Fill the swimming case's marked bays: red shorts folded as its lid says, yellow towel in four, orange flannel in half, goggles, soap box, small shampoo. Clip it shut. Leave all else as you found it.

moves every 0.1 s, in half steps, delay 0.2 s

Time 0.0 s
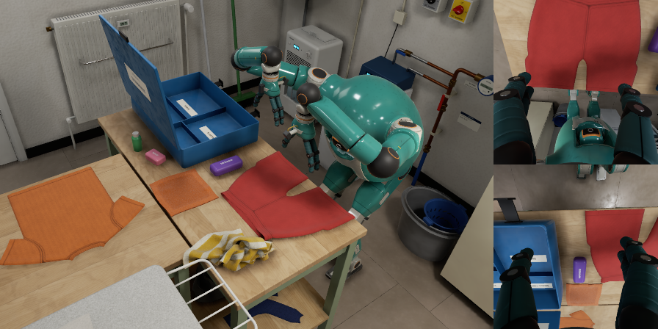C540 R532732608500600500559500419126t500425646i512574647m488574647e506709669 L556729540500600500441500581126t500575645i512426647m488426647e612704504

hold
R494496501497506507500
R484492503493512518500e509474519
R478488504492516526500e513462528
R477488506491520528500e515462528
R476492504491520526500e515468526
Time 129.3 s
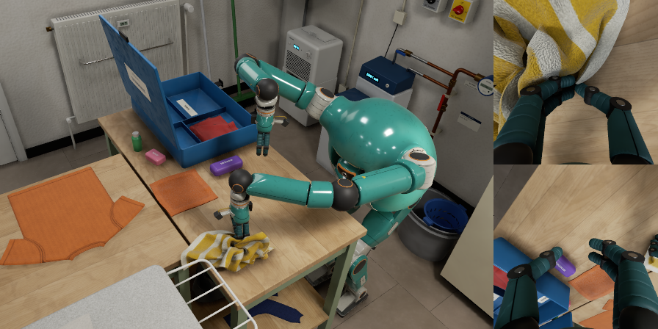C540 R526738561500600500493500400039t500471646i512528647m488527647e510697632 L507778494500600500463500593000t500503640i512494643m488495643e581720484

L500506500t500490495
Lt500492497i500507498m500508497
L500500500500500500500t500510506i500494505m500494504
Lt500505503i500497503m500498502
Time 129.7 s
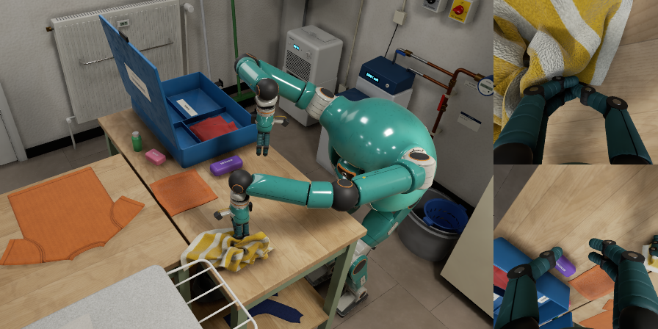C540 R526738561500600500493500400039t500471646i512528647m488527647e510697632 L507778494500600500463500593000t500501640i512496642m488496643e581720484

Lt500496498i500503499m500505498
Lt500487493i500508496m500511495
Lt500488494
Lt500509504i500493504m500493503
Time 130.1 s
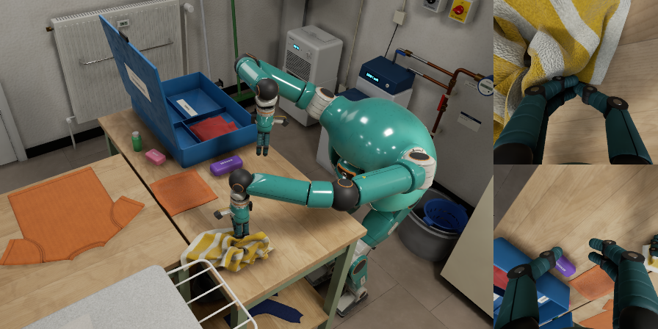C540 R526738561500600500493500400039t500471646i512528647m488527647e510697632 L507777494499600500463500593000t500503642i512496643m488496644e581720484

L505496503t500512504i500489504m500491503
L511486506t500508503i500490504m500494502
L515480505t500508501i500484503m500492501
L517476505502500498500t500503500i500490502m500497500
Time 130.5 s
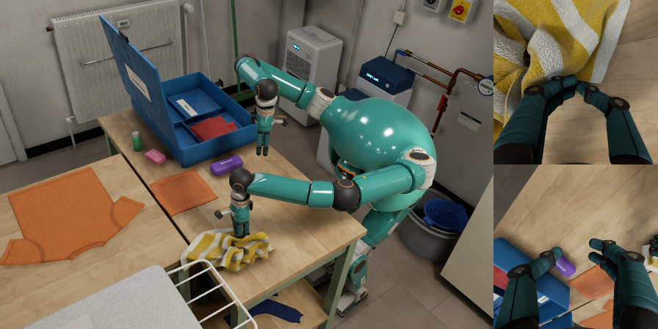C540 R526738561500600500493500400039t500471646i512528647m488527647e510697632 L508776495500600500464500593005t500512645i512490646m488490646e582719482

L519474503502492498500t500506500i500494500m500494500
L524474498500478500500t500502500i500502499m500498500
L527474491500468500500t500505500i500500499m500495500
L526474489500464500500t500502500i500501499m500498500
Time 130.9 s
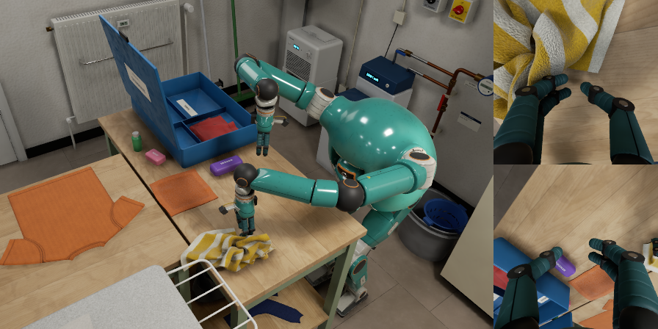C540 R526738561500600500493500400039t500471646i512528647m488527647e510697632 L513770495500600500454500589017t500517645i512481647m488484647e585716479

L523474490500464498500t500504500i500497500m500495500
L523474490500466498500t500501500i500499500m500498500
L523474490500466500500t500504500i500496500m500495500
L523476490500466500500t500501500i500499500m500499500
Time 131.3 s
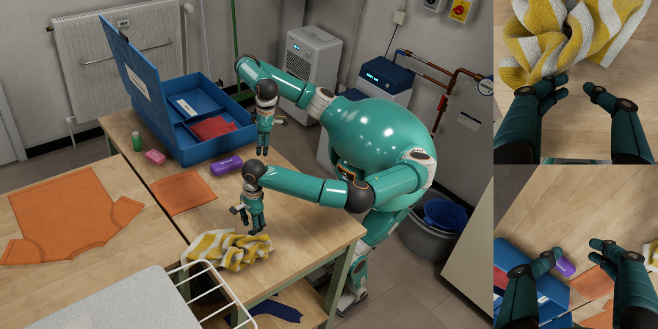C540 R526738561500600500493500400039t500471646i512528647m488527647e510697632 L518765493500600500433500574024t500521645i512480647m488480647e590712474

L523476490500464500500t500505500i500496500m500496500
L523476490500464498500t500501500i500499500m500499500
L523474490502466498500t500505500i500495500m500495500
L523474490500466500500
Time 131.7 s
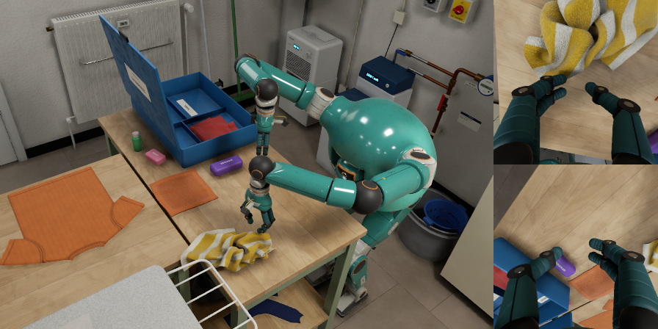C540 R526738561500600500493500400039t500471646i512528647m488527647e510697632 L523760491500600500417500556030t500524645i512477647m488477647e594709470

L517482495500474500500
hold
L502500500
hold
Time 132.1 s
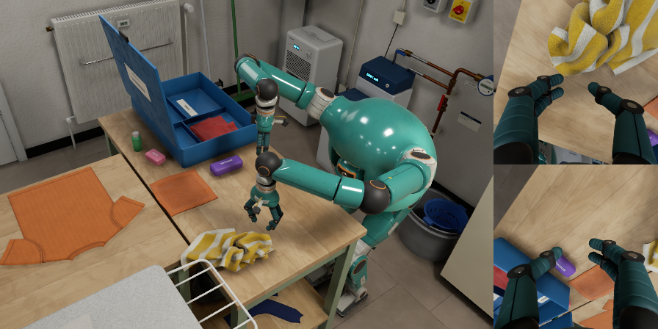C540 R526738561500600500493500400039t500471646i512528647m488527647e510697632 L526756489500600500409500540037t500528645i512474647m488473647e597706468

hold
B500500494
B500499479
B501498461
B501498449
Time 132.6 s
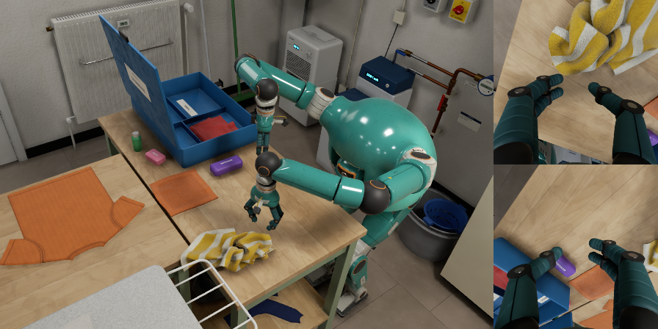C540 R526738562500600500492500400039t500471646i512528647m488527647e511697635 L525756491501600501409500542037t500528645i512473647m488473647e594706469

B501498449
B501499458
B501499477
hold
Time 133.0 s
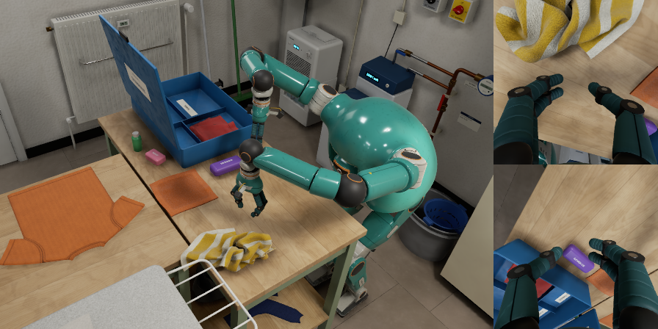C540 R523738581500600500477500403039t500471646i512528647m488527647e519697653 L511756510501600500417501555037t500528645i512473647m488473647e577706477

hold
hold
hold
hold
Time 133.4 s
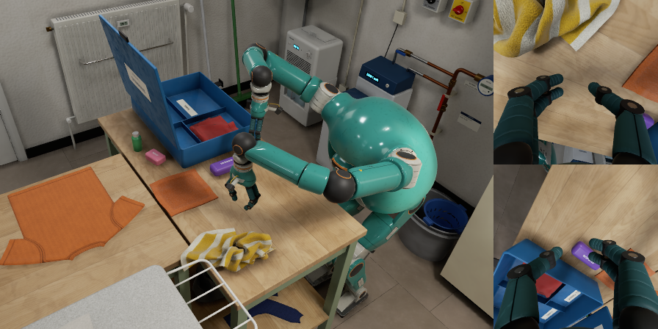C540 R522738582500600500476500403039t500471646i512528647m488527647e519697654 L510756511501600500417500556037t500528645i512473647m488473647e576706478

L493502495500488500500
L488504488500474500500
L487504484500468500500
L487504484500470500500
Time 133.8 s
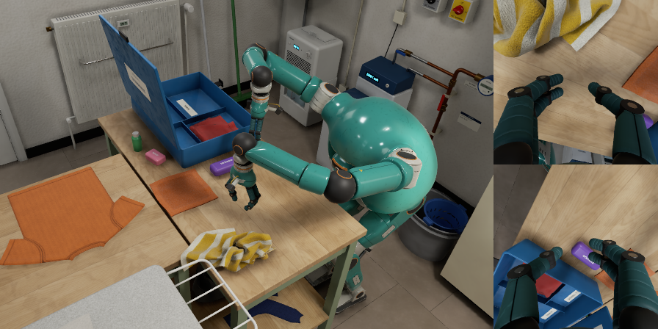C540 R522738582500600500476500403039t500471646i512528647m488527647e519697654 L509756510501600500414500551037t500528645i512473647m488473647e575707478

L485504484500470500500
L483504487500468500500
L485504486500468500500
L487504486498470500500
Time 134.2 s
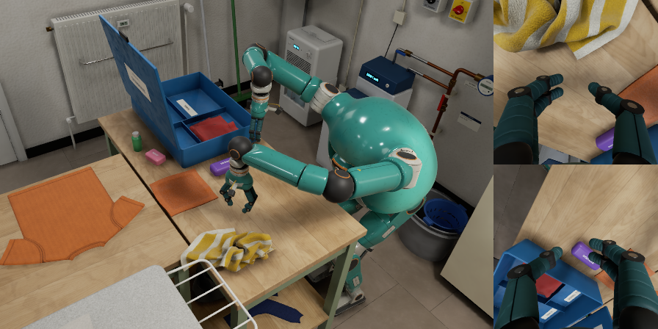C540 R522738582500600500476500403039t500471646i512528647m488527647e519697654 L506757507501600501404500530037t500528645i512473647m488473647e574707480

L487504486498470500500
L485504486500470502500
L485504484500468502500
L485506484500468500500
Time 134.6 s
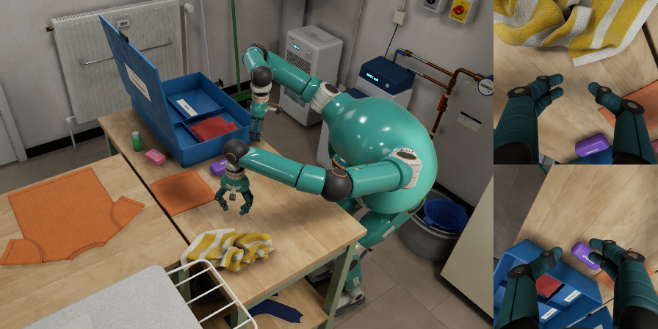C540 R522738582500600500476500403039t500471646i512528647m488527647e519697654 L502758504500600500400500504037t500528645i512473647m488473647e573708481

L485504484500470500500
L487504484500472500500
L490502490498482500500
hold
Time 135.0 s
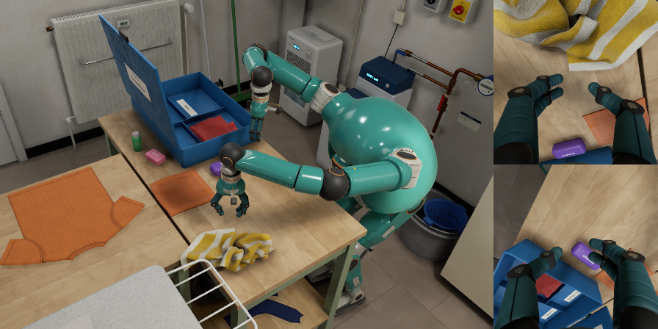C540 R522738582500600500476500403039t500471646i512528647m488527647e519697654 L499759501500600501401500484037t500528645i512473647m488473647e571709483

hold
hold
L497516494
L492534489500502500500
